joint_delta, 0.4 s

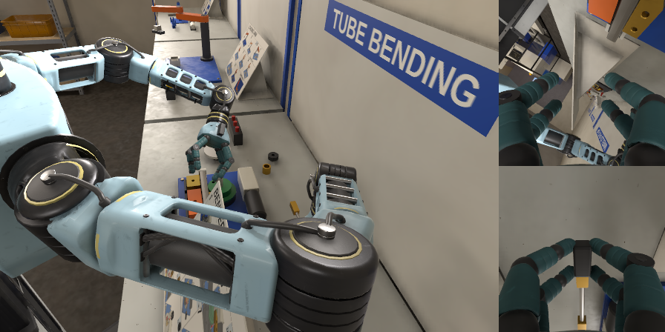R joints 102 68 -122 102 -90 67 64, 459 -348 102, 2 2 -100, -85 52 0, 13, tips 19 -14 130, 19 15 131, -19 15 131, -19 -14 131. L joints 87 17 -110 69 -23 81 17, 397 -32 187, -69 -54 -49, 72 -47 -51, 49, tips 19 33 131, 19 -33 131, -19 -33 131, -19 33 131. Torso joints 737. Base. Camera 52 -548 685, 55 57 -62, 73 -68 2

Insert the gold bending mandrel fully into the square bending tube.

R494486502482509497494487t499521490i500463476m500463476r500533479 L493490500473502515493500t500500500i500500500m500500500r500500500 B417475499
